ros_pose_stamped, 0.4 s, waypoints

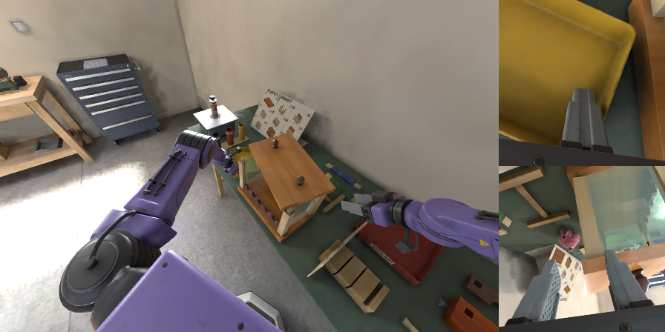R 526 -109 278, 40 59 -71, -83 56 0, 50. L 641 389 29, 46 -34 -82, -59 -81 0, 0. Base. Camera 119 40 747, 59 34 -73, 50 -87 0
right_pose: {position: {x: 0.5260, y: -0.1085, z: 0.2785}, orientation: {x: -0.433, y: 0.816, z: 0.179, w: 0.339}}
right_gripper: {position: 0.0501}
left_pose: {position: {x: 0.6411, y: 0.3891, z: 0.0286}, orientation: {x: 0.906, y: -0.298, z: 0.285, w: 0.092}}
left_gripper: {position: 0.0000}
base: {forward: 0.0000, left: 0.0000, turn_left: 0.000}

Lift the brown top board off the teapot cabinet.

right_pose: {position: {x: 0.5262, y: -0.1082, z: 0.2786}, orientation: {x: -0.433, y: 0.816, z: 0.177, w: 0.339}}
left_pose: {position: {x: 0.6351, y: 0.3823, z: 0.0284}, orientation: {x: 0.900, y: -0.318, z: 0.283, w: 0.098}}
base: {forward: 0.0000, left: 0.0000, turn_left: -0.001}
